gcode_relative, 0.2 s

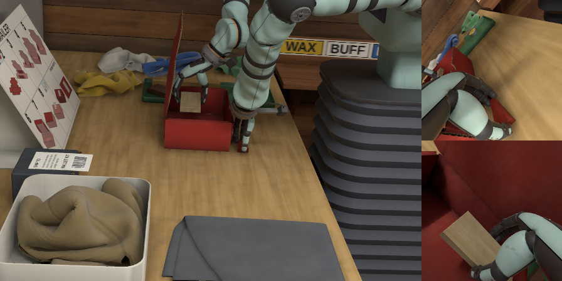R 495 -88 67, -1 0 -100, 100 -2 -1, 48, tips 12 8 104, 18 68 105, 3 69 105. L 370 59 15, 1 0 -100, -7 100 0, 41, tips 13 -11 104, 18 -67 105, 3 -63 105. Base. Camera 569 1490 645, -8 -91 -40, -100 5 7

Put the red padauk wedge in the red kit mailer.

T1 G91 G1 X4.1 Y-1.1 Z-29.3 A0.0 B0.0 C0.0 S32.7
T2 G91 G1 X0.0 Y0.0 Z0.0 A0.0 B0.0 C0.0 S25.8
